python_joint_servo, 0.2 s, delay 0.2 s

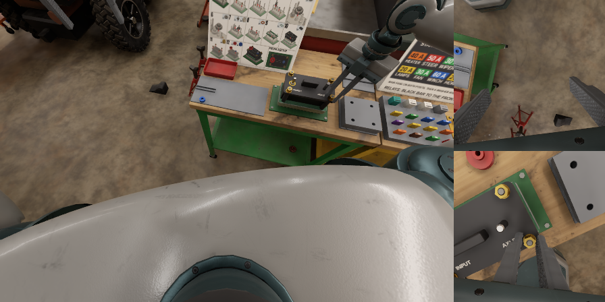R joints 69 84 -68 126 89 -93 -78, 423 -460 110, 0 0 -100, -86 -50 0, 22. L joints 108 39 -90 85 -77 102 -133, 657 267 294, 0 0 -100, 0 100 0, 128. Torso joints 682. Head -10 69. Camera 110 -11 555, 35 -6 -93, -17 -98 0
right.servo_j([1.208, 1.458, -1.181, 2.203, 1.554, -1.615, -1.360])
right.gripper.move(0.022)
left.servo_j([1.878, 0.685, -1.574, 1.482, -1.349, 1.780, -2.322])
left.gripper.move(0.128)
torso.move(0.682)
head.move(-0.176, 1.201)

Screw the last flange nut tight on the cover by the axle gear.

right.servo_j([1.207, 1.458, -1.181, 2.199, 1.552, -1.613, -1.365])
right.gripper.move(0.000)
left.servo_j([1.878, 0.685, -1.575, 1.481, -1.350, 1.780, -2.322])
